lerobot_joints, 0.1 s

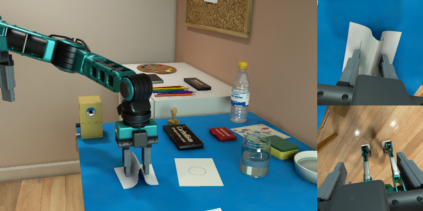R joints 91 9 -75 92 -89 105 -97, 409 24 227, 0 0 -100, 0 -100 0, 94. L joints 71 30 -75 52 73 -84 -24, 589 278 17, 0 0 -100, -70 -72 0, 36. Torso joints 130. Camera 1008 -353 415, -47 83 -29, 87 50 2
{"right_j1.pos": 90.7, "right_j2.pos": 9.2, "right_j3.pos": -74.7, "right_j4.pos": 91.5, "right_j5.pos": -88.8, "right_j6.pos": 105.4, "right_j7.pos": -97.4, "right_grip.pos": 100, "left_j1.pos": 70.6, "left_j2.pos": 30.0, "left_j3.pos": -74.5, "left_j4.pos": 51.7, "left_j5.pos": 73.5, "left_j6.pos": -83.9, "left_j7.pos": -23.9, "left_grip.pos": 39, "t1.pos": 130.1}

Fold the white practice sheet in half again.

{"right_j1.pos": 90.7, "right_j2.pos": 9.2, "right_j3.pos": -74.7, "right_j4.pos": 91.5, "right_j5.pos": -88.8, "right_j6.pos": 105.4, "right_j7.pos": -97.4, "right_grip.pos": 100, "left_j1.pos": 70.9, "left_j2.pos": 30.2, "left_j3.pos": -74.4, "left_j4.pos": 52.2, "left_j5.pos": 73.5, "left_j6.pos": -84.4, "left_j7.pos": -23.7, "left_grip.pos": 28, "t1.pos": 130.1}
